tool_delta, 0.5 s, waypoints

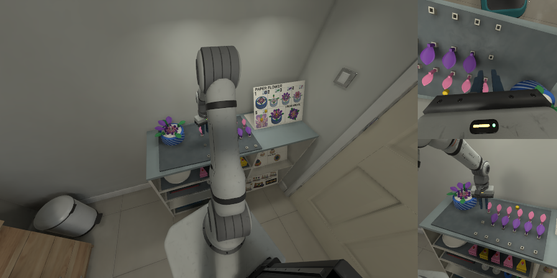R -22 596 618, 2 100 -4, -84 0 -54, 18. Camera 724, 0 73 68, 100 0 0

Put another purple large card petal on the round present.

R540455562499501535500
